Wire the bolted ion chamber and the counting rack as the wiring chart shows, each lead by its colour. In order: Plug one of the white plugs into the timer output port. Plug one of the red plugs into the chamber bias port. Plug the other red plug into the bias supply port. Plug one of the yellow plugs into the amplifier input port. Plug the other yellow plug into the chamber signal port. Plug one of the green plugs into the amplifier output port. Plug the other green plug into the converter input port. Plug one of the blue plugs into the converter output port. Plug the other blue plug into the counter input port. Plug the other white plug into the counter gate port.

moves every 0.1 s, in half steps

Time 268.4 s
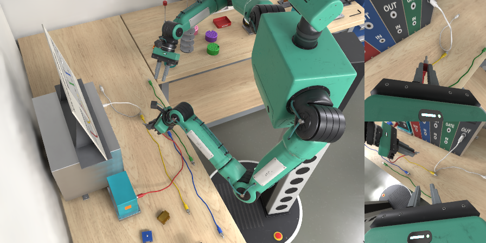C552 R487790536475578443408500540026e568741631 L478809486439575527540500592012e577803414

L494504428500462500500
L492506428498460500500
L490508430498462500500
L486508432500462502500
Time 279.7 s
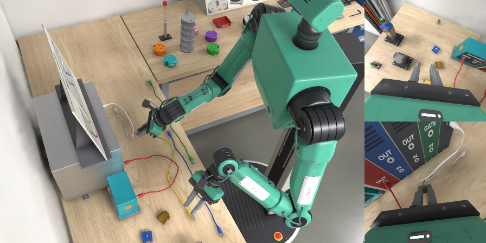C552 R467812477434575503505500600012e556802546 L518790385451578462438500579025e616806392

R471518455498462502500
R469520461500462502500
R467516467500462502500
R471514471500462502500
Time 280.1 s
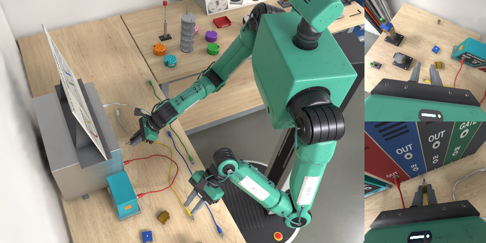C552 R460816468435575485477500597012e549799549 L518790385451578462438500579025e616806392

R478508481498468500500
R486504490498474500500
hold
R500500500500494500500
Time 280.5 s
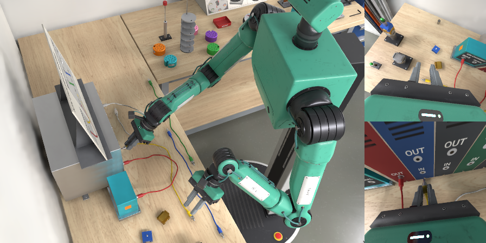C552 R456818465439575473459500591012e545797553 L518790385451578462438500579025e616806392

hold
hold
hold
hold
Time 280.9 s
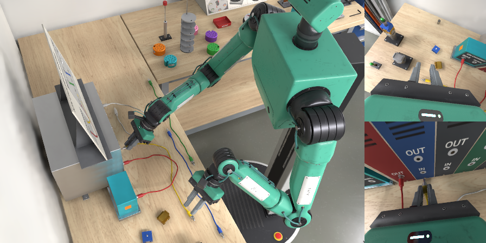C552 R456818465440575472458500591012e545796554 L518790385451578462438500579025e616806392

hold
R492498496
R484500492500502502500
R482500492
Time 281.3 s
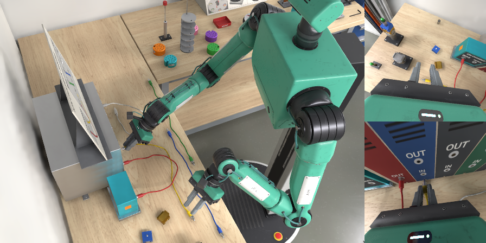C552 R455818464439574473459500591012e543796552 L518790385451578462438500579025e616806392

R484500494
R486496496
R486498496
R486498494
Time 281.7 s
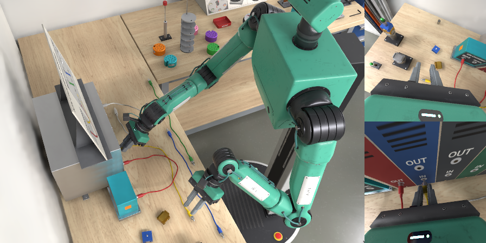C552 R451818463439574473459500591013e541795550 L518790385450578462438500579025e616806392

R484498494
R480498491
R480498491
R482498494
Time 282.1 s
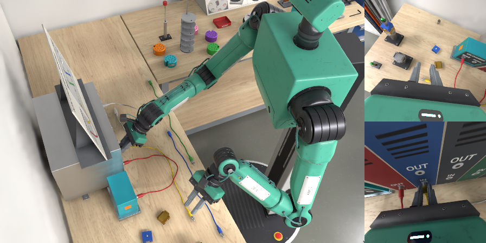C552 R449818462440575473459500591013e540794548 L518790386450578462438500579025e616806392

hold
R496498500
R502498502
R504498502 L500498500
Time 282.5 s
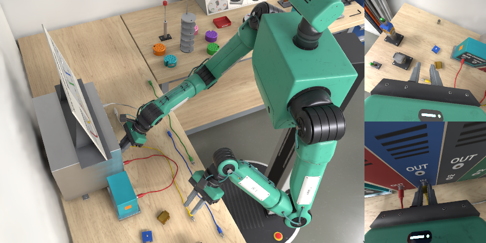C552 R449818462439575473459500591013e540795548 L518790385451578462438500579025e616806392

hold
hold
hold
hold
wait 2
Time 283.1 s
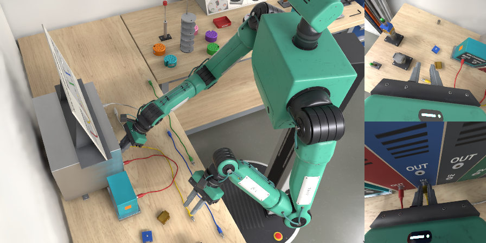C552 R449818462439574473459500591013e540795548 L518790385451578462438500579025e616806392

R504498502
hold
R506496502
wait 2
R504498502500500500513
